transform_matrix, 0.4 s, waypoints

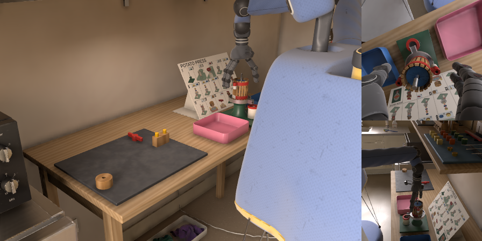R 657 -457 197, -5 -2 -100, 32 95 -3, 150, tips 0 -87 177, 15 84 178, -15 85 178. Base. Camera -376 844 645, 70 -61 -37, -66 -75 0
matrix: -0.948 0.316 -0.047 0.657 0.317 0.948 -0.018 -0.457 0.039 -0.032 -0.999 0.197; gripper: 0.150; thumb: 0.000 -0.087 0.177; index: 0.015 0.084 0.178; middle: -0.015 0.085 0.178
base: 0.000 0.000 0.000

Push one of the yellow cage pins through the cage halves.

matrix: -0.948 0.316 -0.047 0.657 0.317 0.948 -0.018 -0.458 0.039 -0.032 -0.999 0.198; thumb: 0.000 -0.087 0.176; index: 0.015 0.085 0.178; middle: -0.015 0.086 0.178
